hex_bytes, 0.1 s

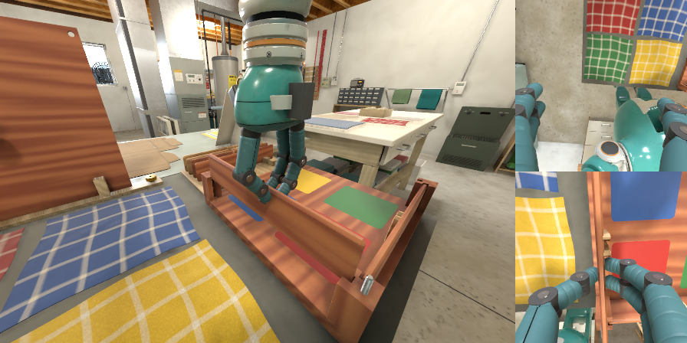R 17 124 204, 1 100 4, 77 -3 64, 2, tips 0 -9 145, 12 10 146, -12 10 146. L -363 -269 -115, 0 100 0, 75 0 67, 126, tips 0 75 145, 12 -74 147, -12 -74 147. Base. Head -42 25. Camera 256, 0 42 91, 100 0 0

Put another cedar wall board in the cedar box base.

7FF80081E800800800FFF800800800800800800800800800800800800800800800000800800800800800800800800800800800800800800
